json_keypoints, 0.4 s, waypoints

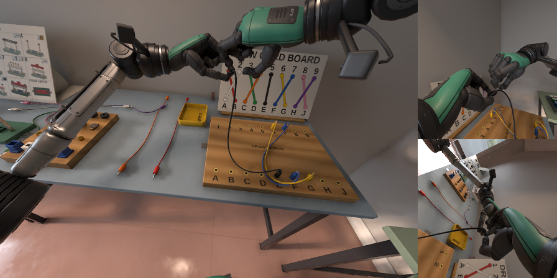R 531 -148 1063, 60 11 -79, 28 90 33, 13, tips 17 27 106, 17 67 108, 7 44 74, -10 41 66, -21 39 60. L 549 -133 1052, -36 -81 -47, -46 59 -66, 1, tips 16 -35 124, 16 -57 125, 7 -45 63, -10 -43 56, -22 -42 50. Base. Camera 216 -18 1162, 70 -18 -69, -19 -98 6
{"right": {"points": [459.2, -160.2, 1158.4, 526.4, -162.6, 1057.6, 535.9, -132.5, 1068.7], "thumb": [17.1, 27.0, 106.2], "index": [17.2, 67.2, 107.5], "middle": [6.5, 43.7, 74.1], "ring": [-10.0, 40.8, 65.9], "little": [-21.0, 39.0, 59.6]}, "left": {"points": [592.7, -36.7, 1108.2, 544.3, -127.2, 1045.2, 554.2, -139.8, 1059.2], "thumb": [15.7, -34.7, 124.3], "index": [16.2, -57.0, 125.2], "middle": [6.8, -45.0, 63.1], "ring": [-10.1, -43.2, 55.8], "little": [-22.0, -41.8, 50.5]}, "base": [0.0, 0.0, 0.000]}

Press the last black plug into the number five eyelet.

{"right": {"points": [476.9, -155.9, 1139.5, 544.1, -151.4, 1038.8, 556.8, -124.4, 1054.0], "thumb": [17.1, 27.3, 106.2], "index": [17.3, 66.7, 107.5], "middle": [6.5, 43.8, 74.2], "little": [-21.5, 39.1, 58.9]}, "left": {"points": [592.9, -36.6, 1108.0, 544.8, -127.5, 1045.5, 554.1, -139.4, 1058.6], "thumb": [18.0, -46.8, 120.4], "index": [17.8, -45.3, 120.8], "middle": [6.8, -45.0, 62.9], "ring": [-10.3, -43.5, 55.7], "little": [-21.6, -41.8, 50.4]}, "base": [0.0, -0.1, 0.000]}
